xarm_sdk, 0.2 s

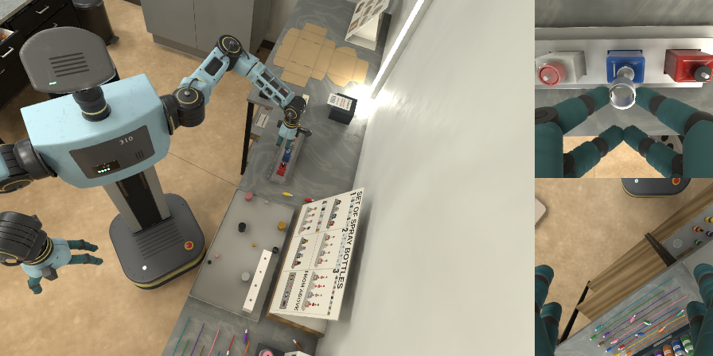R 357 -201 399, 0 0 -100, 0 100 0, 112, tips 19 -66 131, 19 66 131, -19 66 131, -19 -66 131. L 134 612 119, -1 -1 -100, 62 -78 0, 16, tips 18 15 131, 19 -18 131, -19 -7 127, -19 7 127. Base. Camera 711 15 1198, -37 35 -86, 51 85 13
right.set_servo_cartesian([357.3, -201.3, 398.9, 180.0, -0.1, -179.9])
right.set_gripper_position(850)
right.move_thumb(18.6, -65.8, 131.2)
right.move_index(18.6, 65.7, 131.2)
right.move_middle(-18.6, 65.7, 131.2)
right.move_ring(-18.6, -65.7, 131.2)
left.set_servo_cartesian([133.6, 611.6, 118.9, 179.9, 0.5, 38.6])
left.set_gripper_position(125)
left.move_thumb(18.5, 14.8, 130.6)
left.move_index(18.6, -17.8, 130.7)
left.move_middle(-18.6, -7.0, 127.0)
left.move_ring(-18.6, 6.6, 127.2)
base.move(0.0, 0.0, 0.0)

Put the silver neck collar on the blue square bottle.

right.set_servo_cartesian([357.0, -201.5, 398.9, 180.0, 0.0, -179.9])
left.set_servo_cartesian([133.5, 611.9, 116.2, 180.0, 0.3, 38.6])
left.set_gripper_position(15)
left.move_thumb(18.5, 6.9, 127.7)
left.move_index(18.6, -3.2, 125.0)
left.move_middle(-18.6, -5.4, 126.0)
left.move_ring(-18.6, 4.7, 126.1)
